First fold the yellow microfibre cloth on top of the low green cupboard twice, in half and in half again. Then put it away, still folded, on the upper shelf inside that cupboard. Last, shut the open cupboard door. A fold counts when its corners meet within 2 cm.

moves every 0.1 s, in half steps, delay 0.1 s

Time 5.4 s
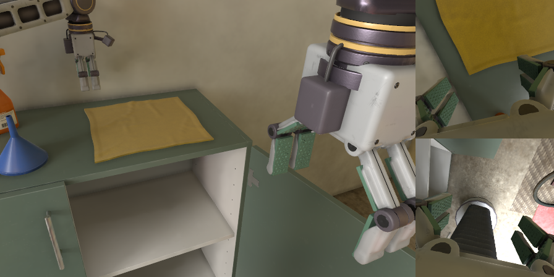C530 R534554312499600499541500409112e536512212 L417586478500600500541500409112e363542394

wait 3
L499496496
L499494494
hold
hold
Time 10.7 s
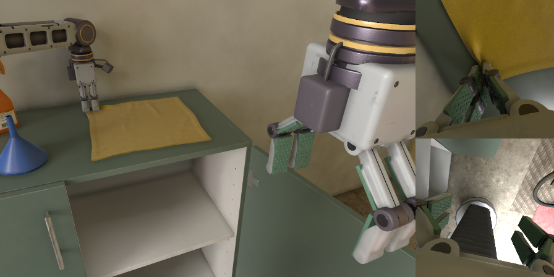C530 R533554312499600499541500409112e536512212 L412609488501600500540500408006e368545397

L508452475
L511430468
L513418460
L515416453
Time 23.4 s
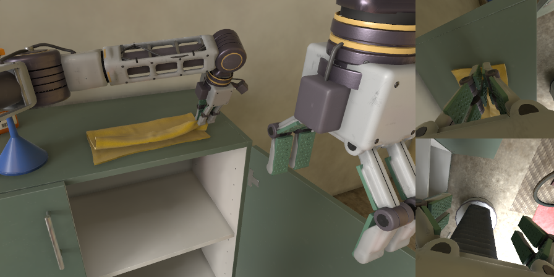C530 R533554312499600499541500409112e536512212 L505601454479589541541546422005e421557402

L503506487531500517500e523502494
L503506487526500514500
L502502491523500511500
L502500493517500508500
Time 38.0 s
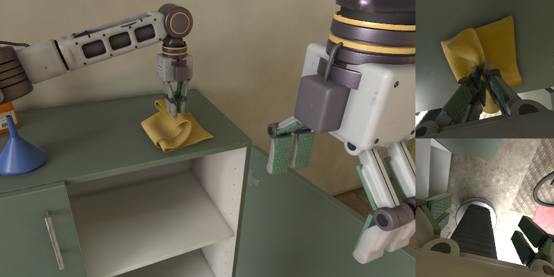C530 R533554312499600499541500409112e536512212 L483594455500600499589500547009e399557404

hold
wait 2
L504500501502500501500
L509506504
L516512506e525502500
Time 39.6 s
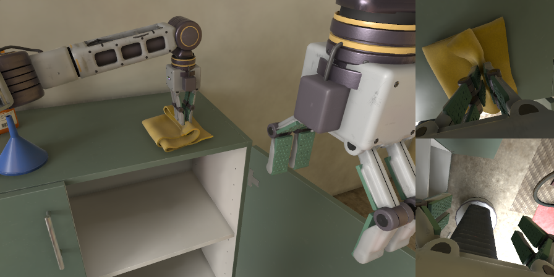C530 R533554312499600499541500409112e536512212 L489601458500600500589500546009e405559404

L497496497500500500536
hold
hold
hold
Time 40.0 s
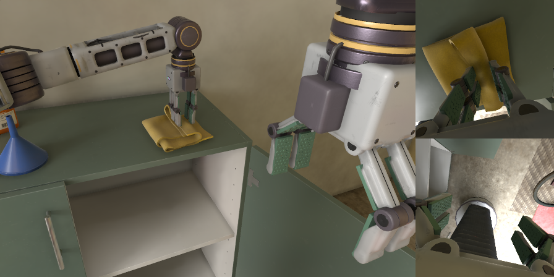C530 R533554312499600499541500409112e536512212 L489601458500600500589500546045e405559404

hold
hold
L500494498
L507492502
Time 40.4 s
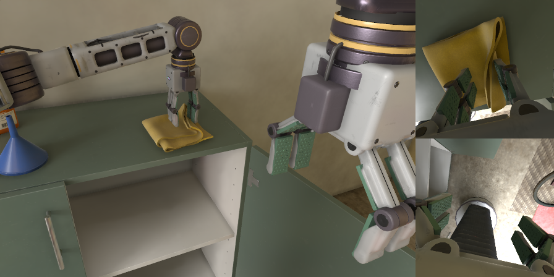C530 R533554312499600499541500409112e536512212 L489601458500600500589500546045e405559404

L516490506
L525490508
L530486511
L528476512
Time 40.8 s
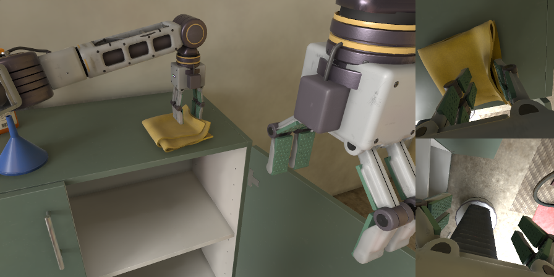C530 R533554312499600499541500409112e536512212 L492600460500600500589500546045e409559404

L525466508502498500500
L516458506
L509456504
L504464501
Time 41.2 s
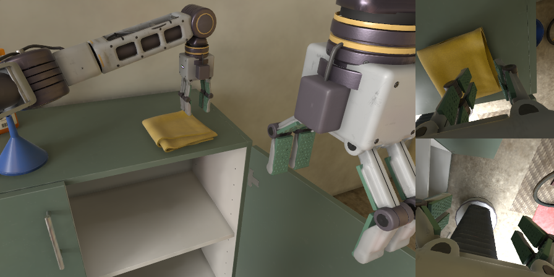C530 R534554312499600499541500409112e536512212 L497594463500600500588500547045e418558403

L504476499
L501488498
hold
hold
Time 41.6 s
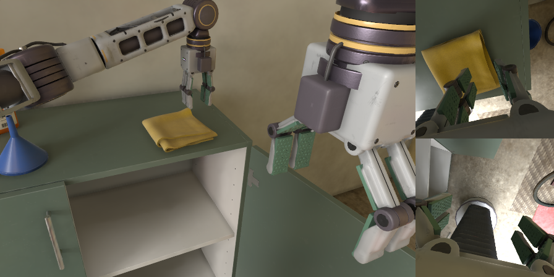C530 R534554312499600499541500409112e536512212 L498590463500600500588500547045e420556403

L504504491500500500495
L510516483
L520530472500502500500
L525540467
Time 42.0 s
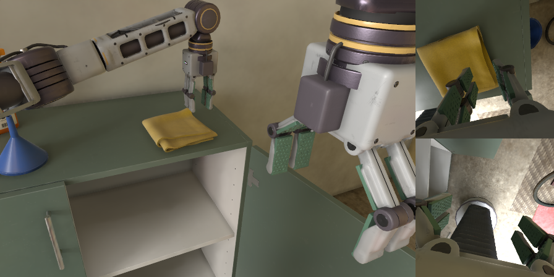C530 R533554312499600499541500409112e536512212 L501594460500600500589500546040e421558402

L522542472
L513538478
L507526486
L502514491
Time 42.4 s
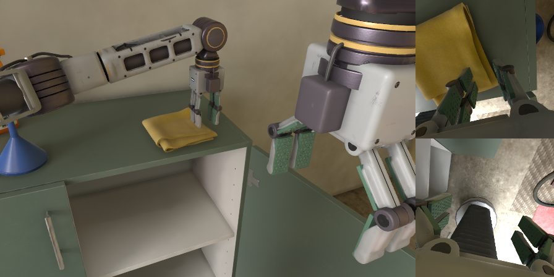C530 R534554312499600499541500409112e536512212 L504603456499600500589500546040e421561402

L501502496
L499498496
hold
hold
L497500497
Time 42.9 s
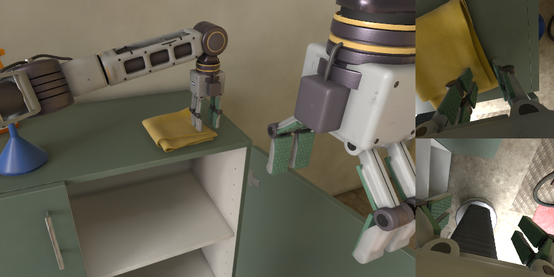C530 R533554312499600499541500409112e536512212 L505604456500600500589500546040e421562402

L495508497
L495510497
L495506497
L497502497
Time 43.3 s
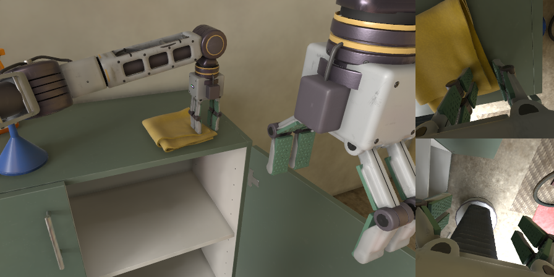C530 R533554312499600499541500409112e536512212 L504606456500600500589500546040e420563402

L499500496
L499502496500500500490
L495500497
L495500495500500500490
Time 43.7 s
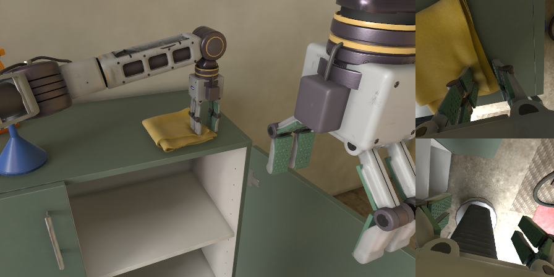C530 R533554312499600499541500409112e536512212 L504607455500600500589500546030e419563402

L495500495500500500492
L495500495500500500490
L495500495500500500490
L495500495500500500491
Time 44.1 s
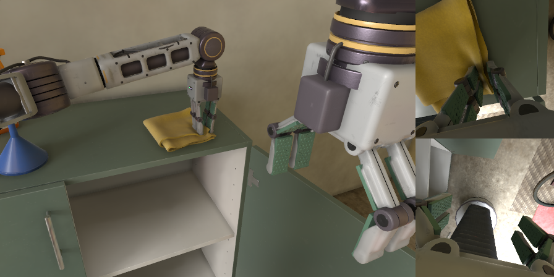C530 R533554312499600499541500409112e536512212 L503607455499600500589501546016e419563402

L495500495500500498493
L495502495501500498494
L495500495
L495500495
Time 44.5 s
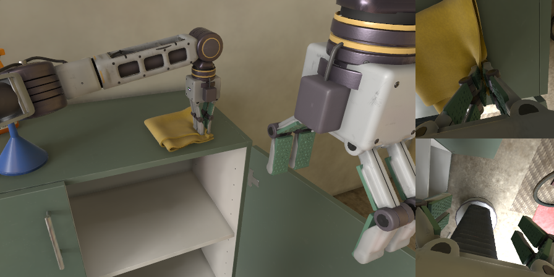C530 R533554312499600499541500409112e536512212 L502607455500600500589500546006e417563402

hold
hold
hold
L500492498
L500488498499502502500
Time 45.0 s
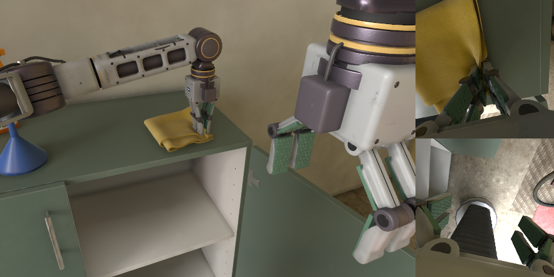C530 R533554312499600499541500409112e536512212 L502607454500600500589499546006e416563402

L503488497
L507488496
L507490496
L507492494500500500533
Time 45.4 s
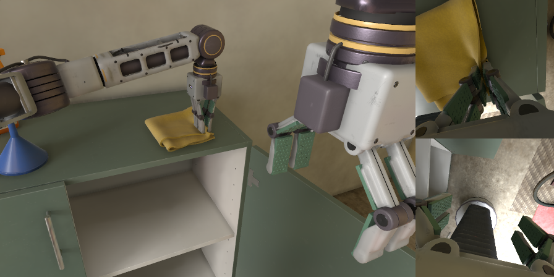C530 R533554312499600499541500409112e536512212 L503605454499600499589501546006e418563402

L505494495
hold
hold
L498494499
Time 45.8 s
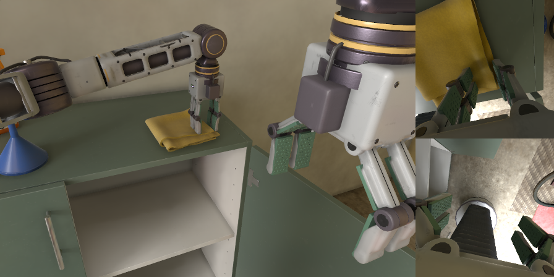C530 R534554312499600499541500409112e536512212 L504605454499600499589501546039e419563402

L498486499
L497476497500500500510
L489464497
L477458500
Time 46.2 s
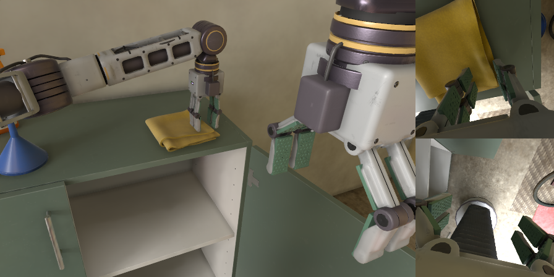C530 R534554312499600499541500409112e536512212 L503601454499600499589501545050e419561402

L462470503
L448488507
L442500508
L446502505
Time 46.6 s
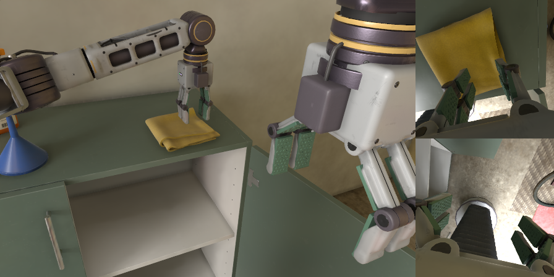C530 R533554312499600499541500409112e536512212 L493598456499600500589501546049e410560403

L461514502
L481524499
L494520500
L498512499
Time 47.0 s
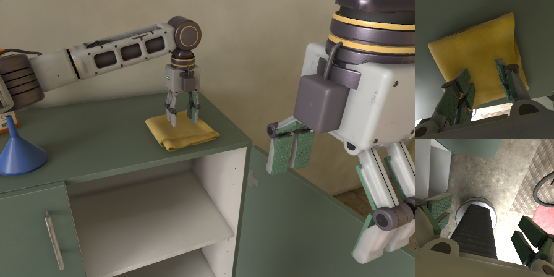C530 R533554312499600499541500409112e536512212 L488602457499600499589501546049e404561403

hold
L499498496
hold
hold
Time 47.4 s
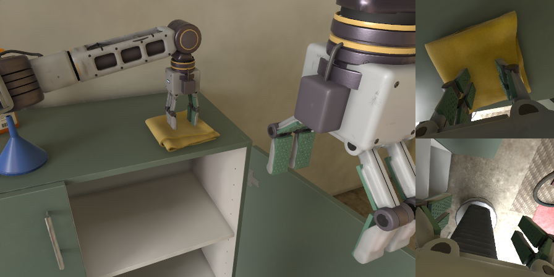C530 R533554312499600499541500409112e536512212 L488603457499600499589501546050e404561403

L499498496
L499508496501498498500
L499516496
L498512499
L498504499
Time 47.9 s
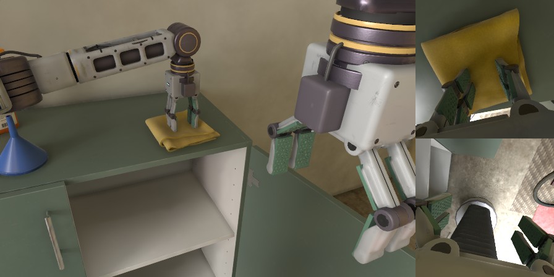C530 R533554312499600499541500409112e536512212 L488605457500600500589500546049e403561403

hold
L499500496
L506498490
L514498482
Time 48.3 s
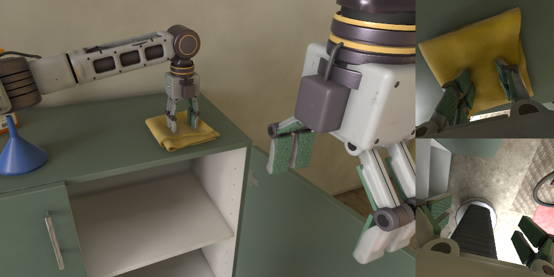C530 R533554312499600499541500409112e536512212 L488606457500600500589500546049e403562403

L523500476
L528500472
L530498470
L529498468
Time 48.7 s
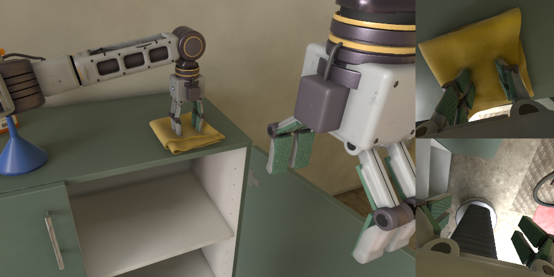C530 R533554312499600499541500409112e536512212 L493606452500600500589500546049e406563403

L528500470
L528498470
L528498470
L528500470
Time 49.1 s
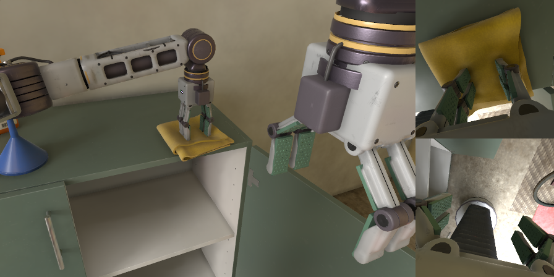C530 R533554312499600499541500409112e536512212 L498606447500600500589500547049e409564403

L522500474
L515498480
L509498487
hold
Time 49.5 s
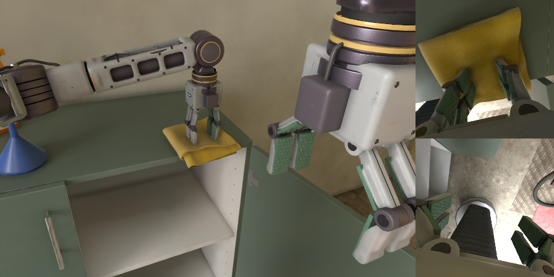C530 R534554312499600499541500409112e536512212 L503606443500600500589500546049e412565402

hold
hold
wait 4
L501488496503502503500
L502476491504506507526
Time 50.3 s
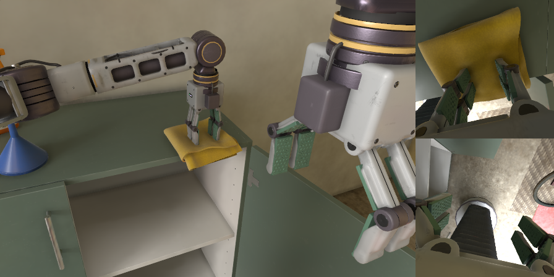C530 R533554312499600499541500409112e536512212 L504606442499600501589500546049e413565402

L504460484505514513500
L506448482509520518500
L509456477510522524500
L510474475511524526500
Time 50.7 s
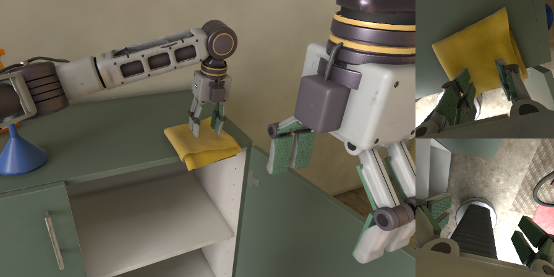C530 R534554312499600499541500409112e536512212 L505598440489599506593508536049e418563402

L512488474511526526500e548484492
L512492474511524526500e544472493
L512492474511524526500e537464493
L510492475510524524500e535462493
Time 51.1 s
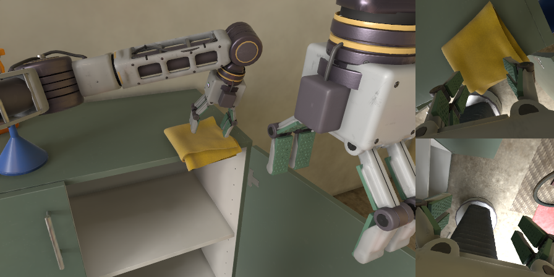C530 R534554312499600499541500409112e536512212 L508596434470594518595527518075e428557401

L510494475510524524500e539456492
L512494474510524524500e543458489
Re500502506 L512494474510524524500e542460485
L512494474510524524500e543462483
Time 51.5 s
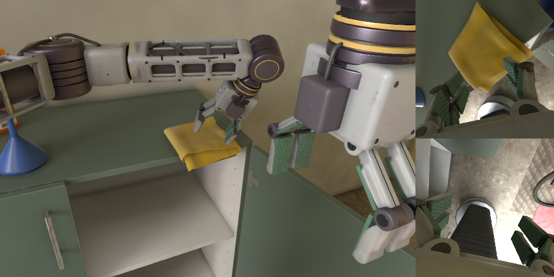C530 R534554312499600499541500409112e536512212 L511596429458585531590543503075e435548399

L511494477511524526500e545466480
L511496477511524526500e542468479
L509502479510524524500e538478480
L510500483510524524500e540482480
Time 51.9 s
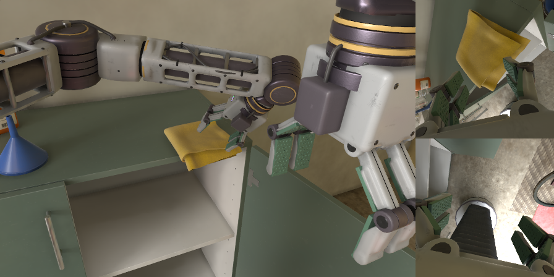C530 R534554312499600499541500409112e536512212 L514596424450573546580560492075e442541395

L507506486511524526500e538486478
L504512491511524526500
L502516493510524524500
L503516495510524524500
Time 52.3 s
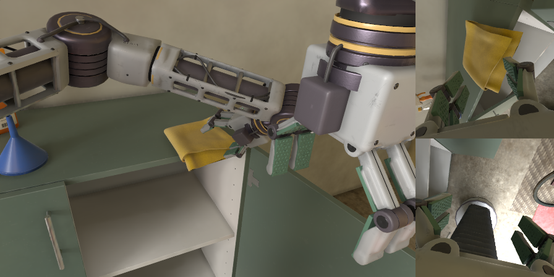C530 R534554312499600499541500409112e536512212 L515600423447559561564575484075e448540392

L501518496511524526500
L501518496511526526500
L503518495510526524500
L503518495510524524500
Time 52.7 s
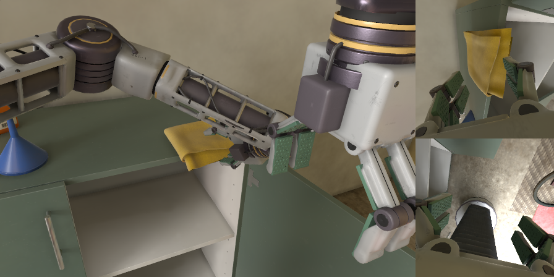C530 R534554312499600499541500409112e536512212 L516604422449546573548586480075e451541391

L503518495511524526500e523502484
L501518498511524526500
L501520498510524524500
L500524500510524524500
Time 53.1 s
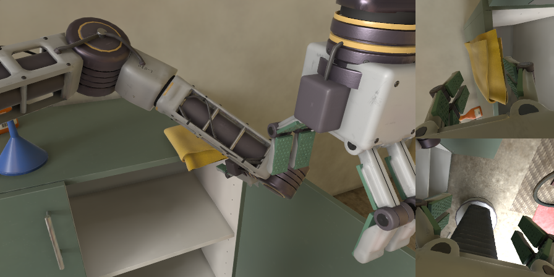C530 R533554312499600499541500409112e536512212 L517609422456530585527594480075e455541388

L497528505510522522500
L496530507507520519500
L496522507505514513500
L495510503504508507500
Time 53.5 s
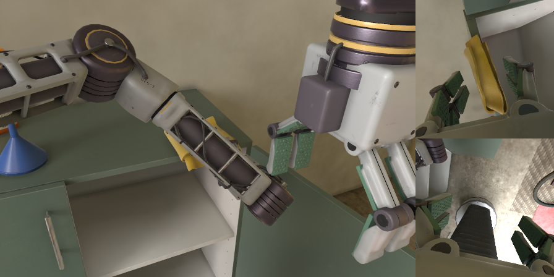C530 R533554312499600499541500409112e536512212 L517615423466519592508598483075e456544387

L498502500
hold
L500496498500500500500
hold
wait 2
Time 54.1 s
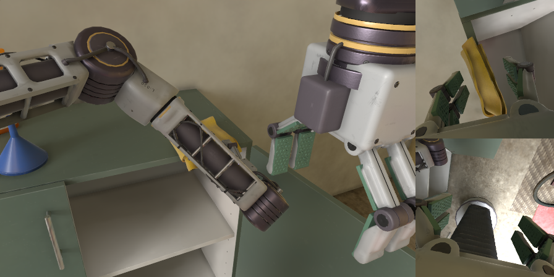C530 R533554312499600499541500409112e536512212 L517617424468517593506599484075e457545387

L494496508
L489494521
L484494535
L484492541498500500500
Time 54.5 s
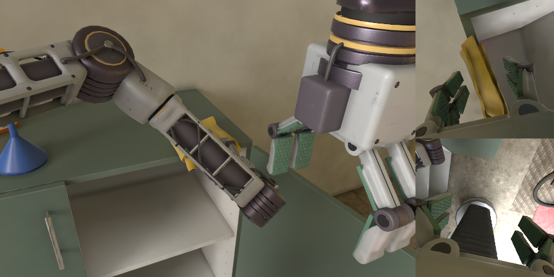C530 R534554312499600499541500409112e536512212 L515617427468517593506599484075e455545388

L484490541
L487484532
L494478510e489502507
L502472491e495502503
